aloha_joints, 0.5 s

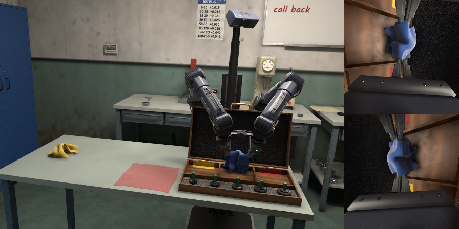R joints -12 63 8 69 -7 79 -61, 462 -1 109, -50 16 -85, 86 0 -50, 2. L joints 4 57 18 76 -18 81 -64, 460 108 111, -50 -16 -85, -87 0 50, 5. Torso joints 597. Base. Camera 1840 -32 636, -95 -18 -24, -19 98 3
[0.068, 0.988, 0.308, 1.333, -0.317, 1.412, -1.121, 0.04, -0.217, 1.100, 0.147, 1.206, -0.116, 1.387, -1.065, 0.02, 0.597, 0.000, 0.000, 0.000]

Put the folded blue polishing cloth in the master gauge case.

[0.065, 1.063, 0.293, 1.233, -0.352, 1.374, -1.155, 0.06, -0.205, 1.181, 0.134, 1.093, -0.142, 1.365, -1.096, 0.05, 0.597, 0.000, 0.000, 0.000]
